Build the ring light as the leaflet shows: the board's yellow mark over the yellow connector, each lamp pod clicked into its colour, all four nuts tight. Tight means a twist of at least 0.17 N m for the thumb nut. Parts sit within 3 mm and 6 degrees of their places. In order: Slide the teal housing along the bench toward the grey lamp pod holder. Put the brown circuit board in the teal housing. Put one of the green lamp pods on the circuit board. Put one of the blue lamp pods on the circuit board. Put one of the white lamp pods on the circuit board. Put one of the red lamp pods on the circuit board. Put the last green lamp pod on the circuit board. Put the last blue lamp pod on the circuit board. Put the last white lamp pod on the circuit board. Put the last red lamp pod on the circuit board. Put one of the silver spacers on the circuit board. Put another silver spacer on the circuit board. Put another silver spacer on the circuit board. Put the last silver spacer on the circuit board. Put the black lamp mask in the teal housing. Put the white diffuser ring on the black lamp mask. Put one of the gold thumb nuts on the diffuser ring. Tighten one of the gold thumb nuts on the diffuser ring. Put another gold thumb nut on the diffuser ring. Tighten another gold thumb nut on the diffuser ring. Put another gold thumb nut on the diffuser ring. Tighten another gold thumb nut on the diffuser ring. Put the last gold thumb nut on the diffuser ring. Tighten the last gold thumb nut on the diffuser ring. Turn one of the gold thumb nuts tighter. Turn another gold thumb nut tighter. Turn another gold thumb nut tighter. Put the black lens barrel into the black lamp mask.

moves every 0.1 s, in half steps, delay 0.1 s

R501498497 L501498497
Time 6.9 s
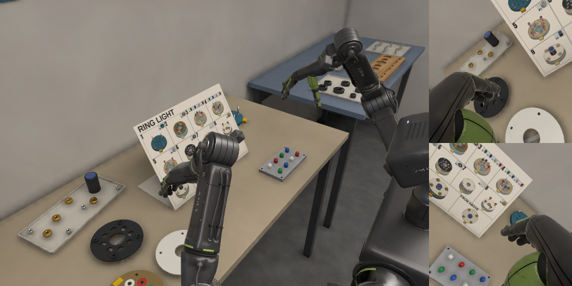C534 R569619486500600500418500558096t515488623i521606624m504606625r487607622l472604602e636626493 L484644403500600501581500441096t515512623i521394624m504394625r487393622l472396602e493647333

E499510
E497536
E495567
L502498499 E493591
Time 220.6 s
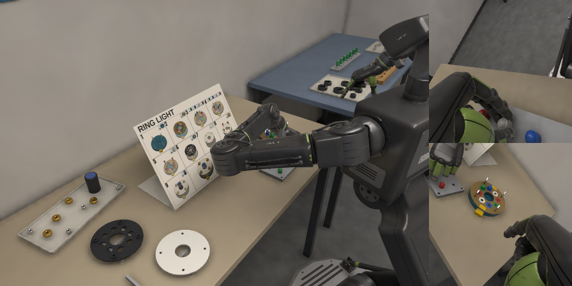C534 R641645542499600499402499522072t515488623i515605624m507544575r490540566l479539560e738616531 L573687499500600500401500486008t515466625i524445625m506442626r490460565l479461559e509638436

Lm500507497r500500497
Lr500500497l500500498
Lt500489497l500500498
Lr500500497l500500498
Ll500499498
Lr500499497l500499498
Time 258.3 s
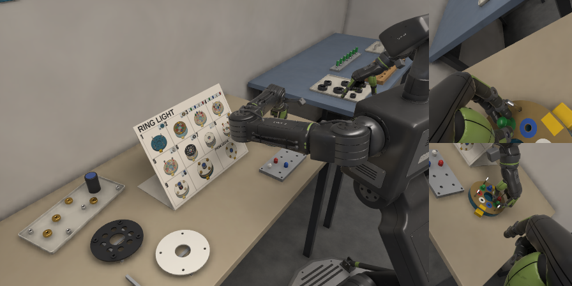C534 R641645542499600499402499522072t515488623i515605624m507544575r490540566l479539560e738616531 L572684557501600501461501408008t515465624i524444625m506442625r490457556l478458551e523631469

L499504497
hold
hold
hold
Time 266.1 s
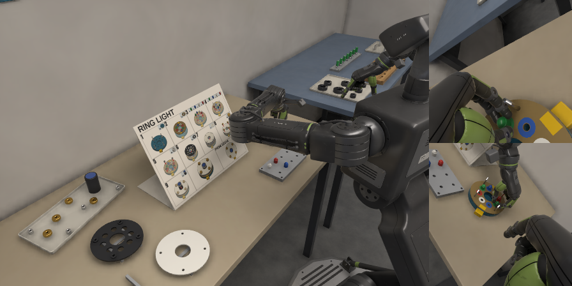C534 R641645543499600499402499522072t515488623i515605624m507544575r490540566l479539560e738616531 L572685557501600501461501408008t515465624i524444625m506442625r490457556l478458551e523632469

Lt500491497
Lt500496499i499502499m500503499
Lt500501500i500499500m500499500
Lt500502500i500498500m500498500
Lt500504500i500496500m500496500
Lt500504500i500496500m500496500
hold
Lt500503500
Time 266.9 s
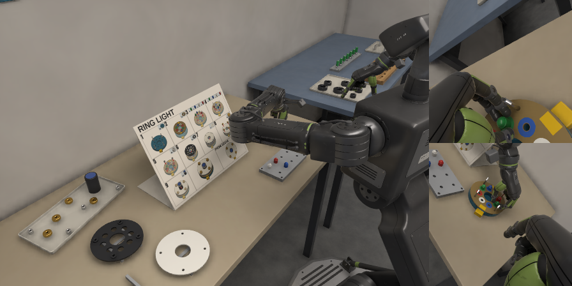C534 R641645542499600499402499522072t515488623i515605624m507544575r490540566l479539560e738616531 L572685557501600501461501408015t515469624i523440625m506438625r490457556l478458551e523632469

hold
Lt500501500i500498500r500501502l500501501
Li500497500
Lt500499500i500498500l500500501
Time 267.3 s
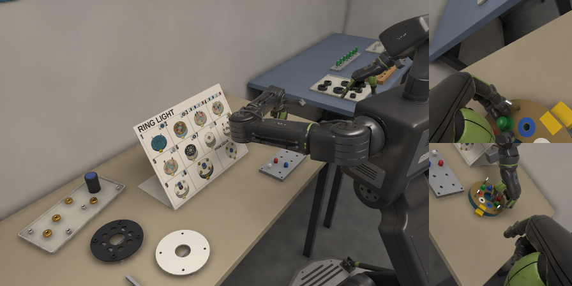C534 R641645542499600499402499522072t515488623i515605624m507544575r490540566l479539560e738616531 L572685557501600501461501408019t515471624i524438625m506436625r490457556l478459551e523632469

L499500497r500500502l501500502
L499498497
L499494497
L499492497
L498492499r500501502l500500502
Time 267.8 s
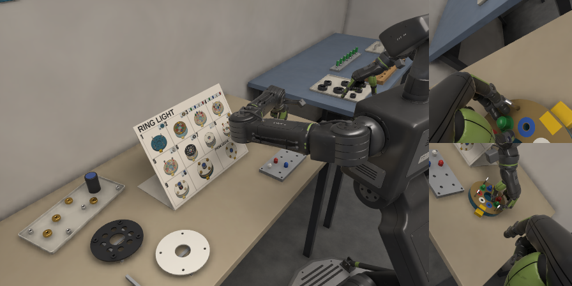C534 R641645542499600499402499522072t515488623i515605624m507544575r490540566l479539560e738616531 L572685557501600501461501408019t515470624i524436625m506436625r490458559l478459554e523632469

L498494499t500501500i500499500m500499500r500502503
Lr500501504
L499496497r500501503l500500502
Lr500500502
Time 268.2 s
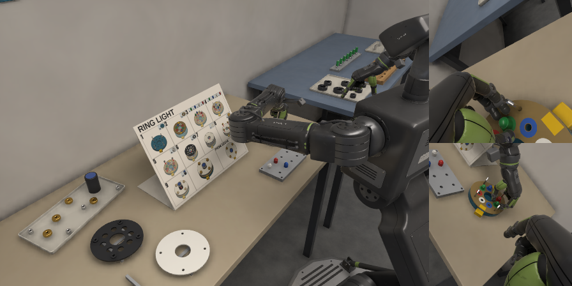C534 R641645542499600499402499522072t515488623i515605624m507544575r490540566l479539560e738616531 L571684557501600501461501408021t515471624i524435625m506435625r490459563l478459556e523632469

Lm500501500r500500503l501502504
Lt500497500i500504500m500504500r500500502
hold
Li500504500m500504500
Lt500497500i500504500m500504500
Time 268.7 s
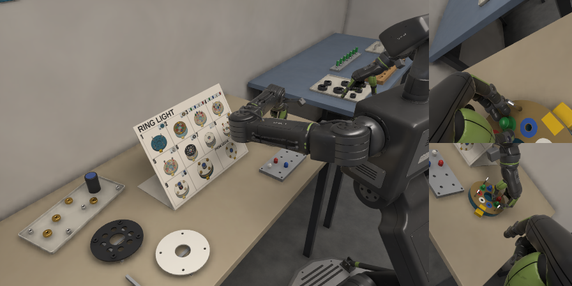C534 R641645542499600499402499522072t515488623i515605624m507544575r490540566l479539560e738616531 L571684557501600501461501408016t515469624i524438625m506438625r490460566l479461560e522632469

Li500504500m500504500
Lt500497500i500504500m500502500
Lt500502500i500504500m500499500
Lt500498500i500501500m500502499l500500499
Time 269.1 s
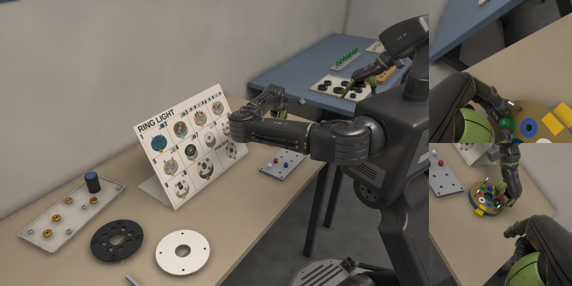C534 R641645542499600499402499522072t515488623i515605624m507544575r490540566l479539560e738616531 L572684557501600501461501408011t515467624i524442626m506441626r490460566l479461560e522632469

Lt501493498i499502499m500505498r500500498l500500498
Li499502498r500500497l501500497
Lt500493498i499504498r500500497
Lr500500497l501500497
Lm500505498r500500497
Lr500500497l500500498
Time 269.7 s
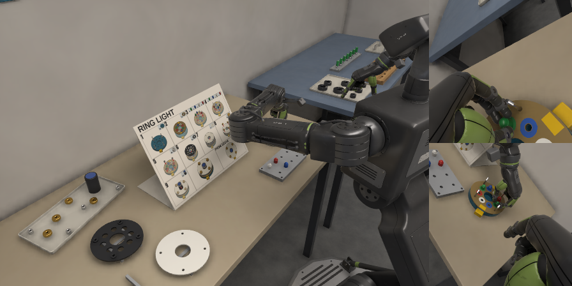C534 R641645542499600499402499522072t515488623i515605624m507544575r490540566l479539560e738616531 L572684557501600501461501408009t515466624i524443625m506442625r490460562l480461556e522632469

Lr500500497l500500498
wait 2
Lr500499498l500499499
hold
L500498496
Lr500499499l500499499
hold
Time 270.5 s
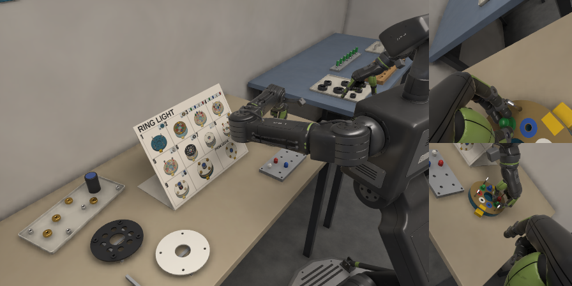C534 R641645542499600499402499522072t515488623i515605624m507544575r490540566l479539560e738616531 L572684557501600501461501408009t515466624i524443625m506442625r490459557l479460552e522632469

Lt500492498r500499499l500499499
Lt500491498m500506498l500499499
Lt501490497i499505499m500507497r499499499
hold
L500502496r500499499
hold
L500504496
L499506497
hold
L499498497500500500500
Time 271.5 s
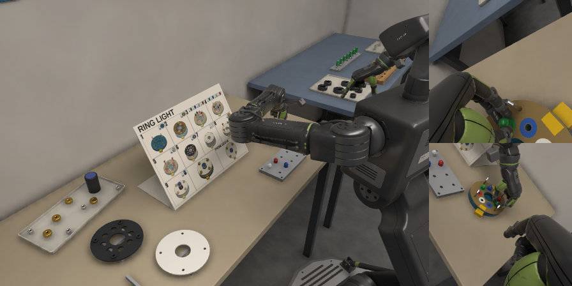C534 R641644542499600499402499522072t515488623i515605624m507544575r490540566l479539560e738616531 L572684557501600502461502408008t515465624i524443625m507442625r490457556l478458551e522632469

hold
hold
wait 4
L500498496
L500496496
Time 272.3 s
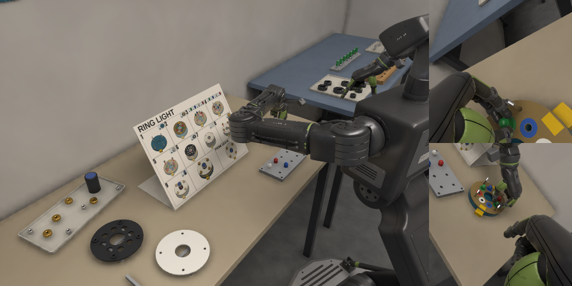C534 R641645542499600499402499522072t515488623i515605624m507544575r490540566l479539560e738616531 L572684557501600501461502408008t515466624i524443625m507442625r490457556l478458551e522632469

hold
L499494497
Lt500492498i500503499m499506498
Lt500494498i500502499m499505498
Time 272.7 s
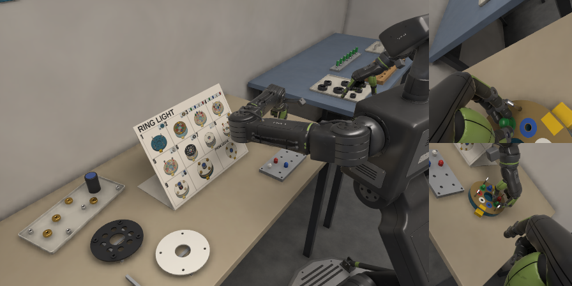C534 R641645542499600499402499522072t515488623i515605624m507544575r490540566l479539560e738616531 L572684557501600501461502408008t515466624i524443625m507442625r490457556l478458551e522632468

hold
hold
hold
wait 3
L499492497
